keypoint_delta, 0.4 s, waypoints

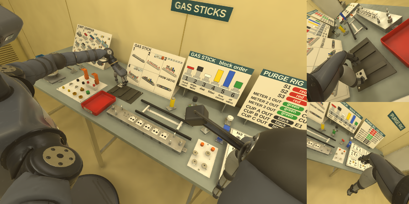R 192 312 139, 0 100 0, 71 0 70, 96, tips 15 -12 123, 21 106 124, 4 106 125, -13 107 122, -28 104 102. L -192 634 901, 0 100 -1, -85 1 52, 46, tips 15 -16 124, 24 -77 126, 6 -77 125, -10 -41 66, -21 -39 59. Base. Camera 1520, 5 66 75, 100 -8 0

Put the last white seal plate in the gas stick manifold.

R500500499 L496501513499500501499501501t500500500i500501500m500501500r500500500l500500500 B500500500
